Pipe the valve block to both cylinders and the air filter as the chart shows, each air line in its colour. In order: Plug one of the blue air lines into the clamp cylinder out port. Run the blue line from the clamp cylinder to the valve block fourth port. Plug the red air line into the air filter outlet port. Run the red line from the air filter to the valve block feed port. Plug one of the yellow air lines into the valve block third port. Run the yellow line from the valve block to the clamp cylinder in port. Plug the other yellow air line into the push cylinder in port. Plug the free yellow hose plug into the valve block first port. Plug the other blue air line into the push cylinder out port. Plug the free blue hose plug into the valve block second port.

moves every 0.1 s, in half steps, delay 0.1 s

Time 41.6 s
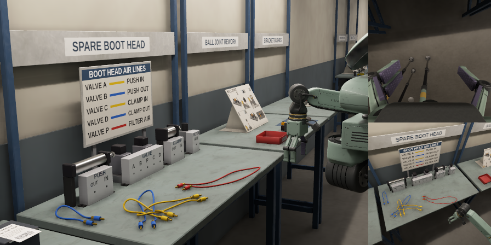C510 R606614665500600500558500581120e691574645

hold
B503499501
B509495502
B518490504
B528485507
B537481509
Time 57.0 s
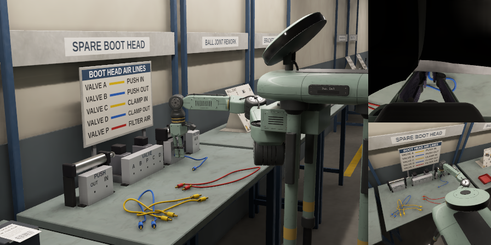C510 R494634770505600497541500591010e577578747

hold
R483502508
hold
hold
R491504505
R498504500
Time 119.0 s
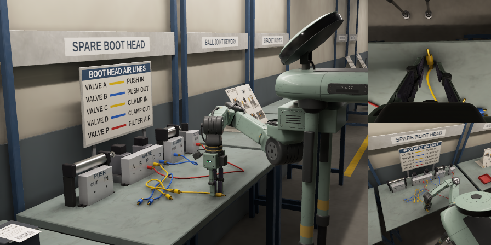C510 R528642655501600499451500413029e552585742

hold
R500502500500500500471
hold
hold
hold
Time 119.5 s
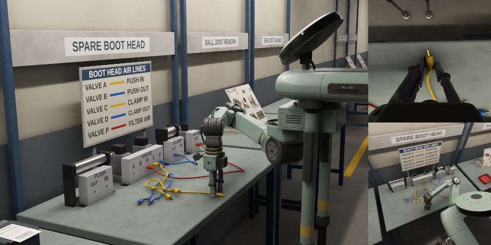C510 R528642655501600499451500413015e552585742

hold
hold
hold
hold
hold
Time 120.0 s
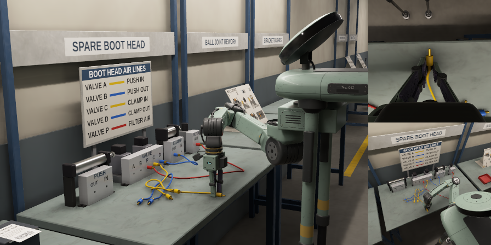C510 R528642655501600499451500413013e552585742

hold
R495470507500508500500
R492440515500516500500
R489416523500524500500e534460504
R489404527500530500500e538454503
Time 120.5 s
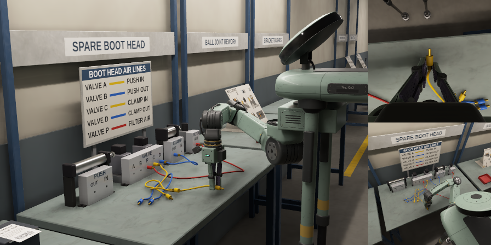C510 R526631658501600499442500418013e557580743

R486394531500534500500e540450501
R488398535500536498500e542450499
R494408550500546498500e558456503
R500420568502560500500e578462507
R508440588502572500500e599472514
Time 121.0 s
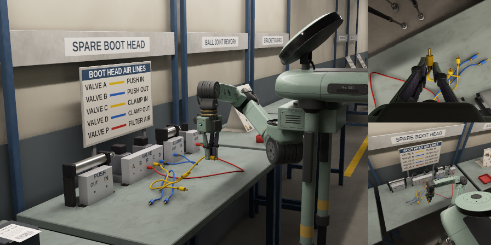C510 R524604673500600498411499455013e572569744

R514462600500580498500e613484514
R520486605500582498500e618494510
R521498607502584500500e616498504
R524504606502582500500e607498495
R523504608502584498500e600498488
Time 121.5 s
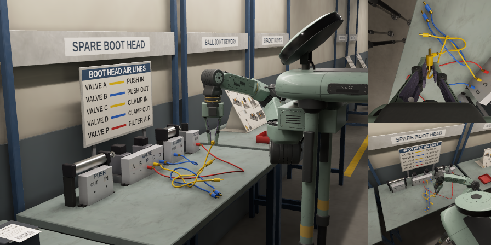C510 R530601698499600497403500523013e603567746

R523504608502584498500e589496482
R524504606502582500500
R523504608502584500500
R523506608502582500500e550506486
R523506610502582498500e539510491
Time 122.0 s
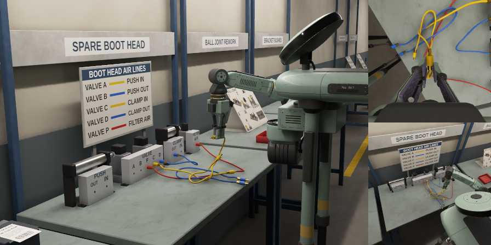C510 R537602728498600498448501586013e623568741

R519506607502582498500e529506491
R511512608502580500500e515504496
R499520607502576500500e500504502
R482532603502566498500e476512515
R462540594502556498500e455512523
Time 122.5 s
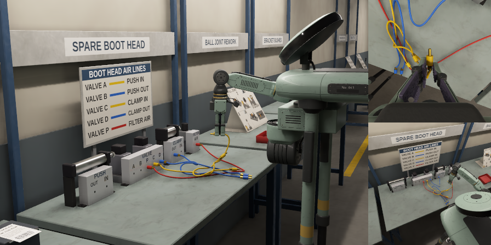C510 R538607757498600499517501598013e625571742

R442550578502540500500e445510524
R430556564504528500500
R423558557504520500500
R419560553502514502500
R420562547502510502500e425526519
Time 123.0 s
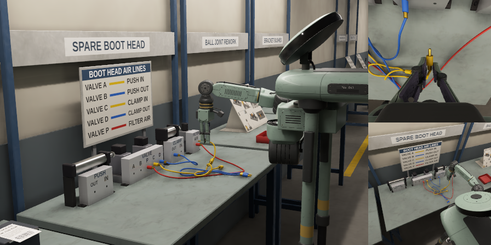C510 R521621775499600499544501590013e607576749

R425562541504506500500
R438552529504502500500
R449544520
R471526511
R490508503
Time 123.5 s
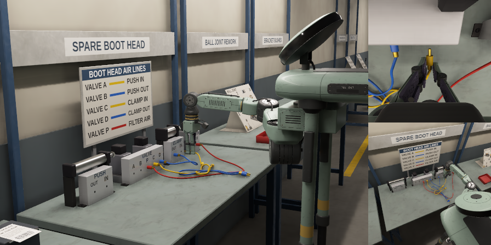C510 R507634783499600501547500588013e592583752

hold
hold
hold
hold
hold
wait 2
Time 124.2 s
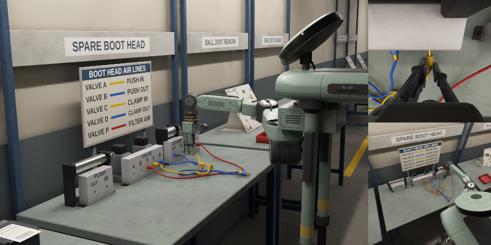C510 R507634783498600501547500588013e592583752

hold
R494498503
R487498505500498500500
R485500506
R487500508
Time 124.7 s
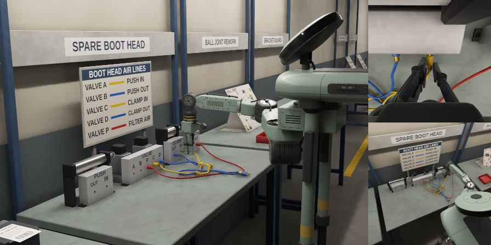C510 R505634783498600500546500589013e590583752

R487500508
R485500508
R483500508
R481500510
R479500510
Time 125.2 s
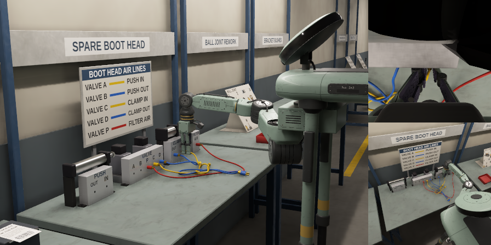C510 R502634785499600500546500589013e585584752

R474502511
R481502510e484494498
hold
R485500508503500504500
hold
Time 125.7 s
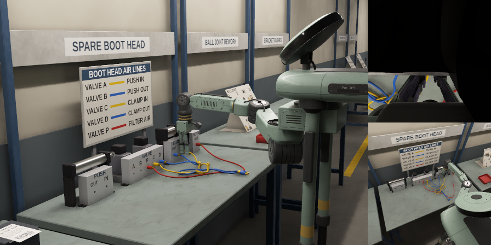C510 R501634786501600499546500589013e582583751

R485500506
R494500503
R500500498
R502500498
hold
